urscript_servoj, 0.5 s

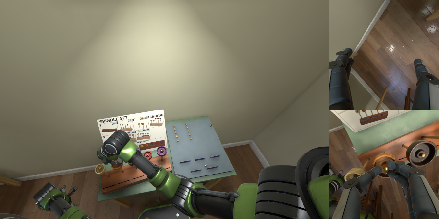R joints -50 17 102 19 -84 154, 388 207 1020, 0 0 -100, -16 -99 0, 10, tips 0 -14 145, 12 13 146, -12 13 147. L joints 54 3 75 -6 -92 -14, 322 558 740, 30 29 -91, -71 -57 -42, 126, tips 0 75 145, 12 -74 147, -12 -74 147. Torso joints 713. Base. Head -9 49. Camera 110 -9 1716, 65 -10 -75, -15 -99 0
servoj([-0.8779, 0.2994, 1.7863, 0.3353, -1.4643, 2.6859]) # right
rq_move(235) # right
set_thumb([0.000, -0.014, 0.145]) # right
set_index([0.012, 0.013, 0.146]) # right
set_middle([-0.012, 0.013, 0.147]) # right
servoj([0.9484, 0.0514, 1.3081, -0.0984, -1.6104, -0.2398]) # left
rq_move(0) # left
set_thumb([0.000, 0.075, 0.145]) # left
set_index([0.012, -0.074, 0.147]) # left
set_middle([-0.012, -0.074, 0.147]) # left
set_torso([0.713])
set_base([0.000, 0.000, 0.0000])
set_head([-0.1518, 0.8500])

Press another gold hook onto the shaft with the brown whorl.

servoj([-0.8775, 0.3092, 1.8056, 0.3345, -1.4917, 2.6952]) # right
rq_move(237) # right
set_middle([-0.012, 0.012, 0.147]) # right
set_base([0.000, 0.000, 0.0001])
